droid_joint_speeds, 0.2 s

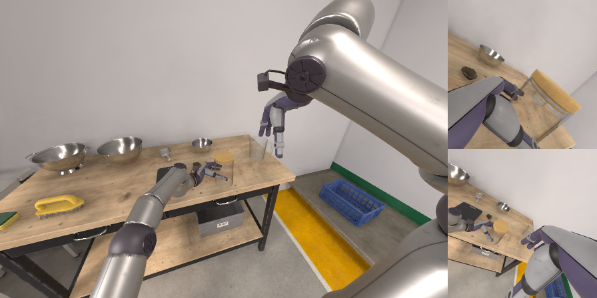R joints -40 -14 89 -49 97 51, 306 -348 387, 0 0 -100, 88 -47 0, 106, tips 16 -12 136, 28 115 137, 5 116 138, -18 116 134. L joints -34 76 36 65 31 -8, 598 -358 85, -30 -91 -28, -95 31 0, 106, tips 17 11 136, 28 -113 138, 5 -114 138, -17 -114 134. Camera 48 -46 571, 75 -44 -49, -50 -86 0

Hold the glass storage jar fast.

[0.00, 0.00, 0.00, 0.00, 0.00, 0.00, 0.00, 0.000, 0.000, 0.000, 0.000, 0.000, 0.000, 0.000, 0.000, 0.000, 0.000, 0.000, 0.000, 0.00, 0.00, 0.00, 0.00, 0.00, 0.00, 0.05, 0.001, -0.017, -0.001, -0.001, -0.004, -0.001, 0.000, 0.013, 0.000, 0.001, 0.014, 0.000]
